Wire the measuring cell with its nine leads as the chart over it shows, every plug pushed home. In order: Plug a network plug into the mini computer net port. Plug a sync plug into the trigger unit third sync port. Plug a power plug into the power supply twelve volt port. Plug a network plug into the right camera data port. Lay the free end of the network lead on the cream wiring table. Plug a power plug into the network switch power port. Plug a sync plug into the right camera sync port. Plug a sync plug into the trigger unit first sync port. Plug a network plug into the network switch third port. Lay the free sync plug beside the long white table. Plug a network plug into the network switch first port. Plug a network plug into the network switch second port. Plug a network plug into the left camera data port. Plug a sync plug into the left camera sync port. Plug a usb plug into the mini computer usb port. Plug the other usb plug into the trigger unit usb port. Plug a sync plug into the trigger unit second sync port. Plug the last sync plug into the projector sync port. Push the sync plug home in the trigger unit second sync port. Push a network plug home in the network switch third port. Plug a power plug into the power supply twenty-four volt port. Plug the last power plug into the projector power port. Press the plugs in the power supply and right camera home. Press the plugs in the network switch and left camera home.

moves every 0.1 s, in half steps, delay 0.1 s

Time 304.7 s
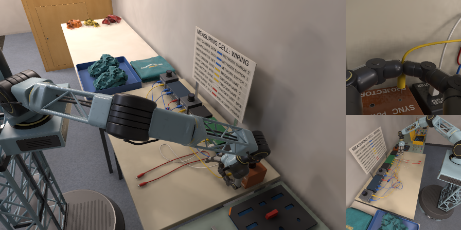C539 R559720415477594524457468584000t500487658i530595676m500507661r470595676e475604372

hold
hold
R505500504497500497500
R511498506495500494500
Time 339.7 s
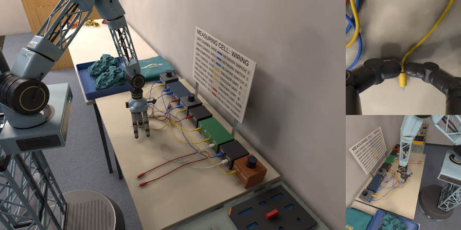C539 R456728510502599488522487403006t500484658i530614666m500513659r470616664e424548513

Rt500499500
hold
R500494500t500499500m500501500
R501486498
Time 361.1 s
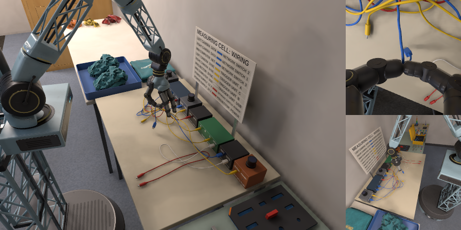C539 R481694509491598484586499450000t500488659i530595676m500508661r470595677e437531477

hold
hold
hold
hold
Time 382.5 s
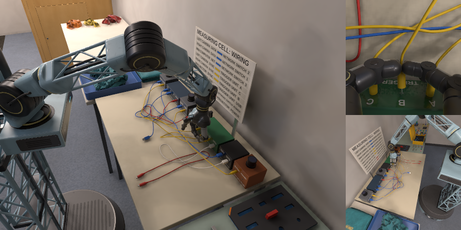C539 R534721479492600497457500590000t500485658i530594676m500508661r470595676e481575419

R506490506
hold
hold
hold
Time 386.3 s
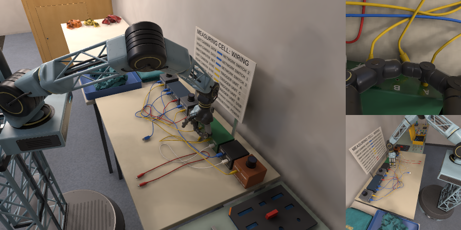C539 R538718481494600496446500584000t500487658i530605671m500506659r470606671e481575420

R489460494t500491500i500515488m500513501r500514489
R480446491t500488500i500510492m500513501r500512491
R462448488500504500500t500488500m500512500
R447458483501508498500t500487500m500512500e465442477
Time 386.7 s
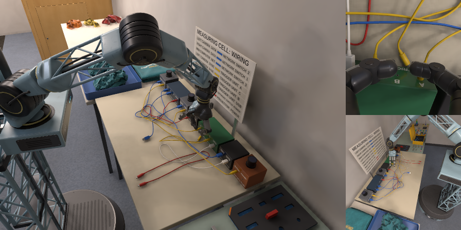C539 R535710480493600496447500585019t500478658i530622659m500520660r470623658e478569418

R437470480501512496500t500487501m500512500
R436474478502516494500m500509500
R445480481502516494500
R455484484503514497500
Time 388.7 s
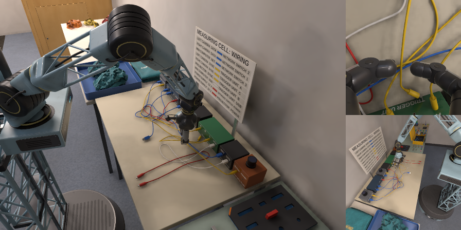C539 R515718474490599509493490599019t500477658i530624657m500519660r470623659e473562409

R500522500t500504500m500499501e508514502
R502514501t500501500m500501501e505508504
Rt500503499i500498501m500495498r500502498e501500503
Rt500501500i500501499m500499500r500505496
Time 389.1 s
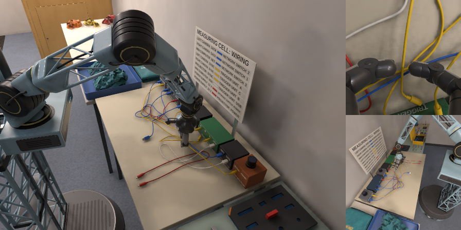C539 R515722474490599509493490599016t500478658i530624658m500517660r470620661e475565410

Rt500505500m500496500
Rm500497501
Rt500505501m500496501
Rt500504500m500496500
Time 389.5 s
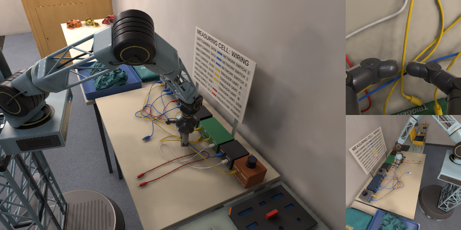C539 R515722474491599509493490599008t500482658i530623659m500513660r470623659e475565410

Rt500504500m500495500
Rt500504500m500495500
Rt500504500
Rt500504500
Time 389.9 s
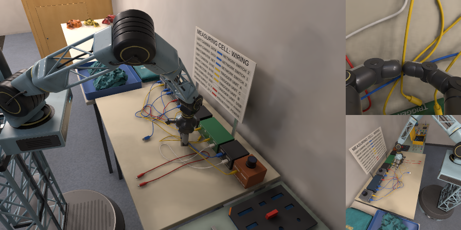C539 R515722474491599509493490599000t500486658i530623659m500508660r470623658e475565410

R500496500t500505500
R500492500t500505500m500495500
R498486499t500505499
R500480500t500506499
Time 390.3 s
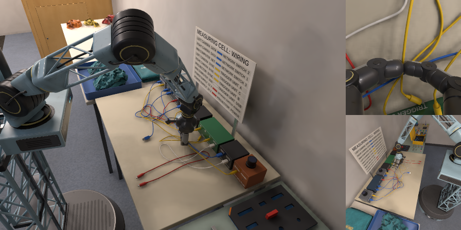C539 R515721474491599509493490599000t500489659i530623659m500508662r470623658e475564410

R504472501
R508470500t500502498m500498497
R506480500m500498497
hold
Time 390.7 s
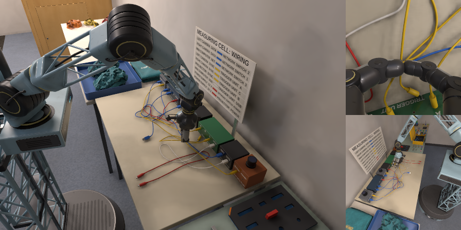C539 R516716474491599509493490599000t500490660i530623659m500509662r470623658e473561409

Rt500507496i500499501m500490494r500499501
Rt500509495i500494505m500487492r500494505
Ri500491507m500487492r500491508
Rt500507496i500491507m500489494r500491507
Rt500506496i500492506r500493505
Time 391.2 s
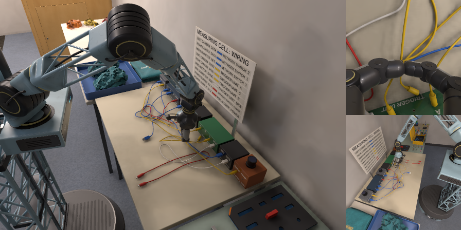C539 R516716474491599509493490599000t500491658i530618663m500508661r470619662e472561409

Ri500492505r500496503
Ri500494504
Rr500502498
Ri500496502
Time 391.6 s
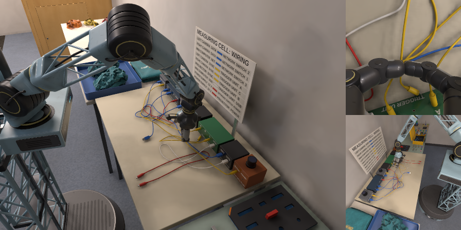C539 R516716474491599509493490599000t500491658i530608670m500508661r470609669e472561409

Rr500501499
hold
Ri500496502
Ri500496502
Ri500496502
hold
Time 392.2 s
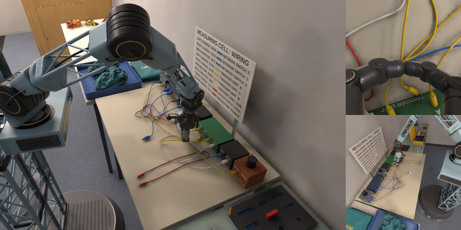C539 R516716474491599509493490599000t500491658i530601673m500508661r470606671e472561409

hold
hold
hold
hold
hold
hold
hold
hold
hold
hold
hold
hold
hold
hold
hold
hold
hold
hold
hold
hold
hold
hold
hold
hold
hold
hold
hold
hold
hold
hold
hold
hold
hold
hold
hold
hold
hold
hold
hold
hold
hold
hold
hold
hold
hold
hold
hold
hold
hold
hold
hold
hold
hold
hold
hold
hold
hold
hold
hold
hold
hold
hold
hold
hold
hold
hold
hold
hold
hold
hold
hold
hold
hold
hold
hold
hold
hold
hold
hold
hold
hold
hold
hold
hold
hold
hold
hold
hold
hold
hold
hold
hold
hold
hold
hold
hold
hold
hold
hold
hold
hold
hold
hold
hold
hold
hold
hold
hold
hold
hold
hold
hold
hold
hold
hold
hold
hold
hold
hold
hold
hold
hold
hold
hold
hold
hold
hold
hold
hold
hold
hold
hold
hold
hold
Rr500504497
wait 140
R500500500503500499500
Rt500504497i500504498m500492495
R501504498t500497498i500515491m500501497r500513491
R498508499t500491500i500523485m500508499r500520485
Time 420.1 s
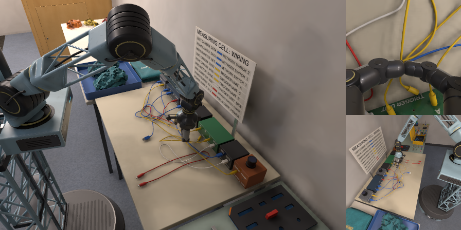C539 R516716474491599510493489599000t500490658i530600674m500508661r470605672e472561408

R496516501t500490501i500518487m500509500r500518486
R494520500t500492501i500512490r500511491
R494524500t500496500
R496522501i500503497r500502498
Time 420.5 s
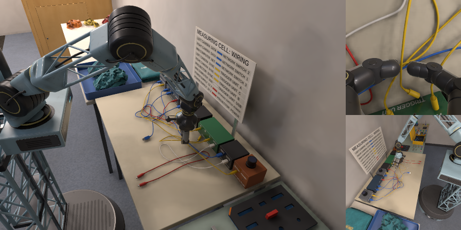C539 R516719474491599510493489599011t500482658i530619662m500516660r470622659e473562409

R496516501
R498510499r500501499
R498506499i500503497r500503497
Ri500503497
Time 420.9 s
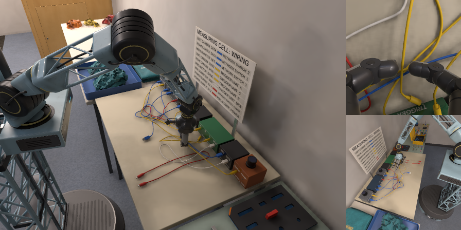C539 R515722474491599510493489599013t500481658i530618663m500517660r470622659e474564410

R500500500i500503497r500503497
Rt500502500i500508493m500498500r500502498
Rt500505500m500495500
hold
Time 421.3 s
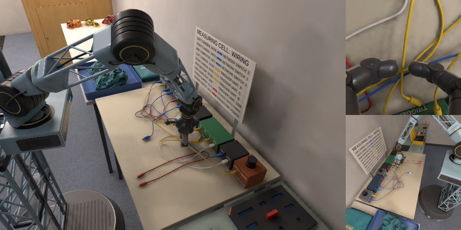C539 R515723474491599510493489599013t500481658i530616664m500517660r470622659e475565410

Rt500504500m500495500
Rt500504500m500495500
Rt500504500m500495500
Rt500504500m500495500
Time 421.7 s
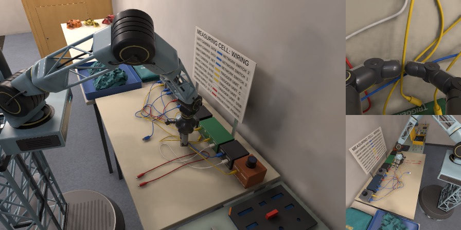C539 R515723474491599510493489599002t500486658i530621660m500511660r470622660e475565410

Rt500504500
Rt500501499m500497498
Rt500503498i500501499m500493496r500501499
Rt500506496i500497503m500489493r500497503
Rt500507496i500493506m500487493r500493506
Ri500491507m500488493r500491507
Ri500492506r500492506
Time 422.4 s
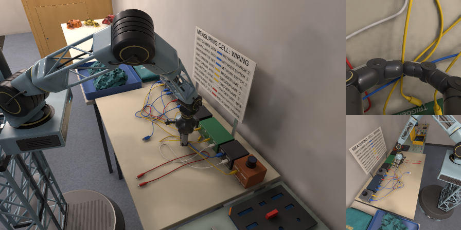C539 R515723474491599510493489599000t500488658i530619662m500507660r470619662e475565410

Ri500493505r500493505
Rr500495503
Ri500496503r500496503
R500498500i500496502r500496503
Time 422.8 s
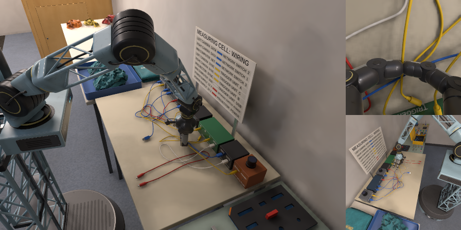C539 R515723474491599510493489599000t500488658i530610669m500507660r470609670e475565410

R500490500i500498501r500496503
R502480501r500499500
R506464500499500497500i500496502r500501499
R513450498497500497500
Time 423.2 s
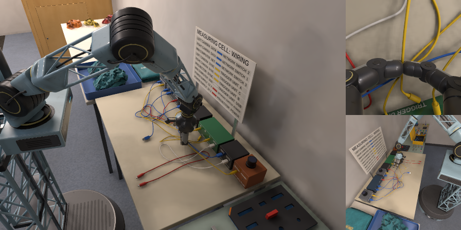C539 R515720474491599510493489599000t500488658i530607671m500507660r470605672e474563410

R519438500497500497500i500495503
R523436501497502497500i500495502
R525436501499502497500
R524434503499500496500
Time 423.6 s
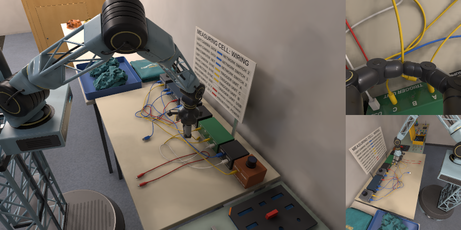C539 R519708474494599508494491599000t500488658i530600674m500507660r470603673e469556410

R523432505497500495500i500496502e476468497
R521432507497500497500i500496502e477468501
R519436506497500497500e478470504
R517440505497500497500
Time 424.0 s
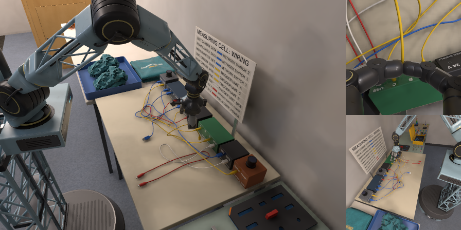C539 R524694475497600507493493600000t500488658i530596676m500507660r470603673e464549410

R515448505497500497500
R513458506499500497500
R510472503
R504482501
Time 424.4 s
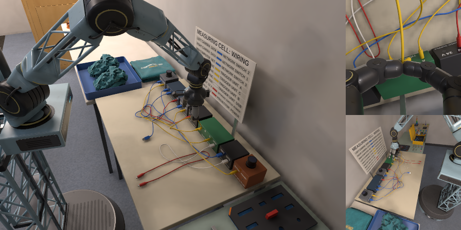C539 R527684476499600506493494600000t500488658i530595676m500507660r470603673e460544411

R502490501498500499500
hold
R500500500
hold
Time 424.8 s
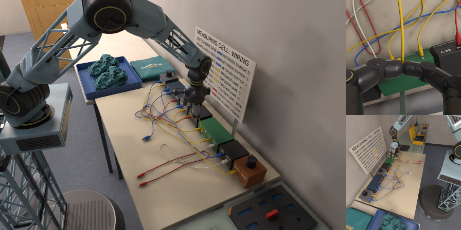C539 R527682476500600505493495600000t500488658i530595676m500507660r470603673e459542412

hold
hold
hold
hold
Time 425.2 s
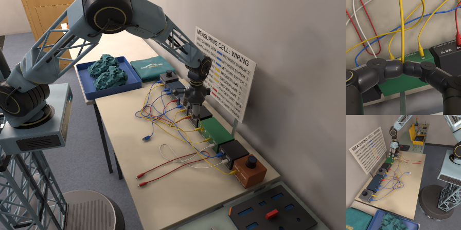C539 R527682476500600505493495600000t500488658i530595676m500507660r470603673e460542412

hold
hold
hold
hold
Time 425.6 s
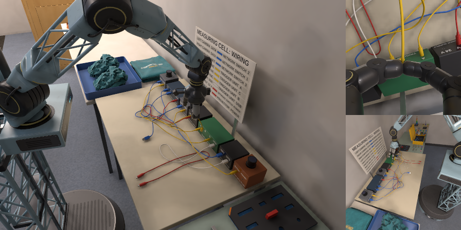C539 R527682476500600505493495600000t500488658i530595676m500507660r470603673e460542412

hold
hold
R493500487
R487500475501504498500
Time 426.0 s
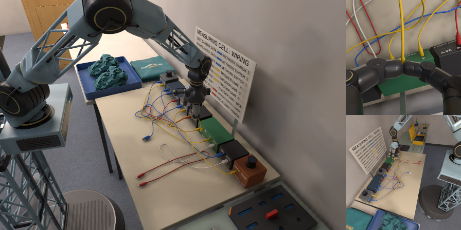C539 R527682476500600505493495600000t500488658i530595676m500507660r470603673e460542412

R476500455503514499500
R469498440502528501500
R464498428502542501500
R461496425502552501500
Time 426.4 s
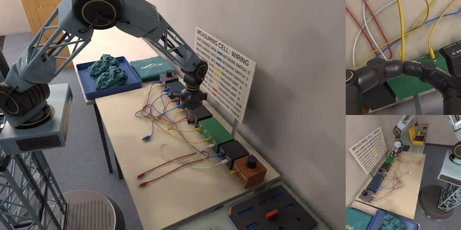C539 R522683466501600506507494600000t500488658i530595676m500507660r470603673e455538408

R461496425502556501500
R461498425502558501500
R461500423500558500500e456466488
R462502421500558500500e457468491
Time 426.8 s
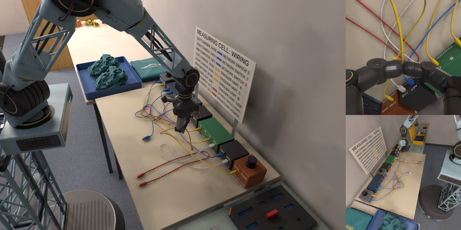C539 R514682450503600506545493589000t500488658i530595676m500507660r470603673e445530406

R464504422500556500500
R466508422502556501500
R468512423500558500500
R469516419500558500500
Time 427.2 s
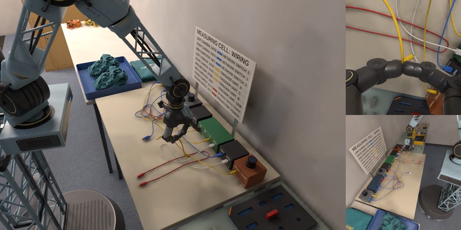C539 R507683434506600505577492564000t500488658i530595676m500507660r470603673e437524404

R470518421500552500500
R470520421500546500500
R472526424498534499500
R473534433498522499500
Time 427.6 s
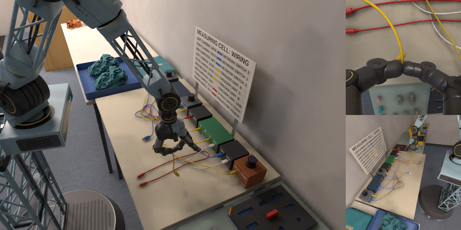C539 R501687418508600503594491532000t500488658i530595676m500507660r470603673e434522403

R479554454500510500500
R487572475
R493582502
R497580524
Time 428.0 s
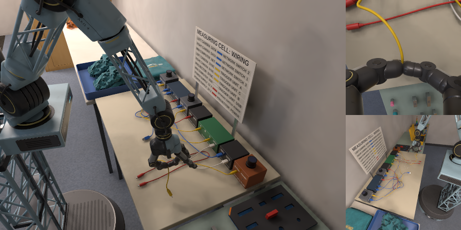C539 R498699410508600503596491525000t500488658i530595676m500507660r470603673e438526400

R498576539
R498570547
R496562553
R495556555
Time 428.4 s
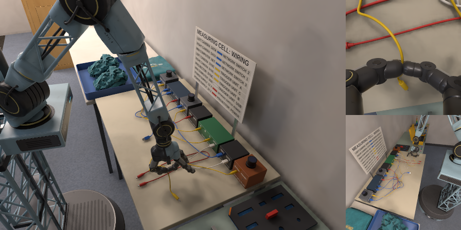C539 R497715418508600503596492526000t500488658i530595676m500507660r470603673e452536406

R497546549
R498540541
R497526529
R496518518r500506496
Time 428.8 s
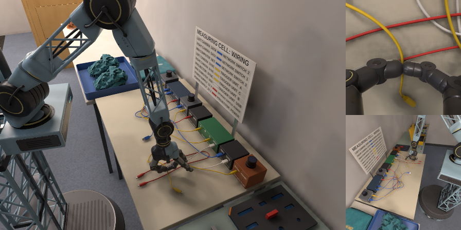C539 R496724427508600503596492526000t500488658i530595676m500507660r470603673e461543418

R499508510t500502497i500508496m500495495r500510494
Rt500493499i500517491m500507498r500517488
Rt500487501i500521487m500515500r500513491
Rt500486501i500523484m500517501r500514488
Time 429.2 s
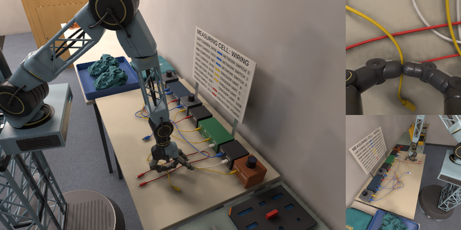C539 R496726429508600503596491526000t500486657i530606671m500509658r470614666e463544421

Ri500514489m500512502r500507494
Ri500510492m500505500r500507494
Rt500498500
Ri500502498
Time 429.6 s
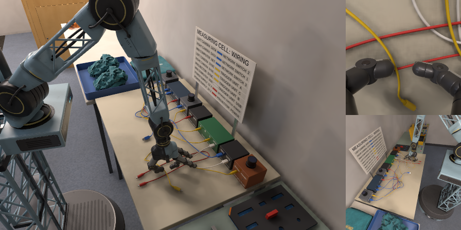C539 R496726429508600503596491526025t500475658i530624658m500523660r470624657e463544421

hold
Rm500501500
Rt500497500m500503500
hold
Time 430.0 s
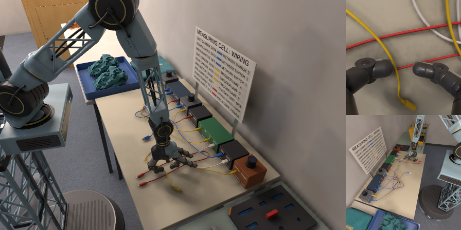C539 R496726429508600503596491526026t500474658i530624657m500524660r470625657e463544421

hold
hold
Rm500501500
R500498500
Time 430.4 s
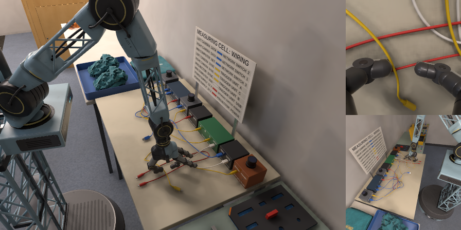C539 R496726429508600503596491526031t500471658i530625657m500526660r470625657e463544421

R500490500
R498478499
R498464499
R501452498
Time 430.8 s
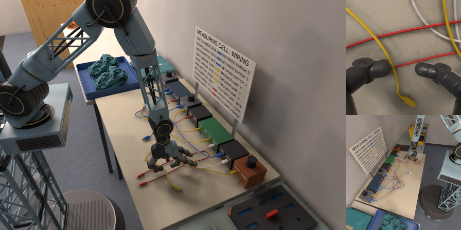C539 R496723429508600503596491526032t500471658i530624657m500527660r470625657e461543421

R501446498
R501446498
R500466500500500500500
hold
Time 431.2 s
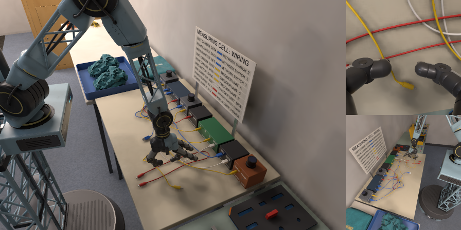C539 R496712429509600503596491526032t500471658i530625657m500527660r470625657e454535418

R500500500
hold
hold
hold
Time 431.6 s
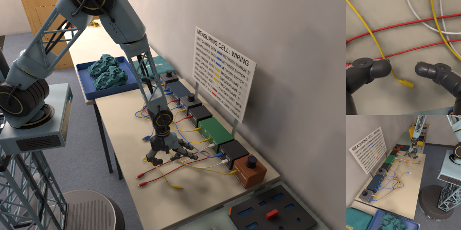C539 R496712428509600502596491526032t500471658i530625657m500527660r470625657e452534418

R501494498500496500500
R502488492500488500500
R507484477499468502500
R510488461499448504500
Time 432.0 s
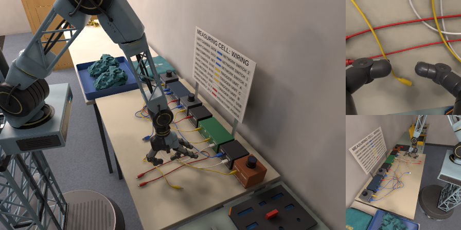C539 R496710428508600503594491532032t500471658i530625657m500527660r470625657e451533417

R514494450496432505500e489516402
R513498445496426505500e489522400
R516502444496422505500e492526407
R513508445494424505500e494530418
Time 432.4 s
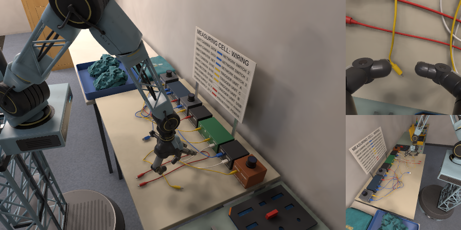C539 R499709418504600503569495572032t500471658i530625657m500527660r470625657e449535399

R513520452495430503500e503534436
R510530463496440501500e512536456
R509534478497456501500
R503534490497474501500
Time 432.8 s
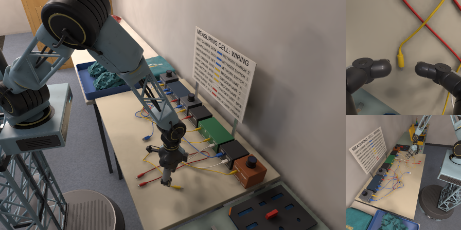C539 R501713409501600501528499596032t500471658i530625657m500527660r470625657e449542385

R501526498498488499500
R500516500
hold
hold
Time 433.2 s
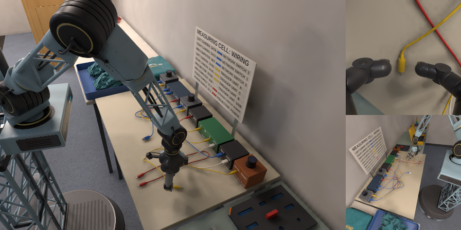C539 R502718408500600500520500598032t500471658i530625657m500527660r470625657e453546384

R500500500
hold
R500502500t500502500m500498500
R500510500t500506500m500495500
R503520499
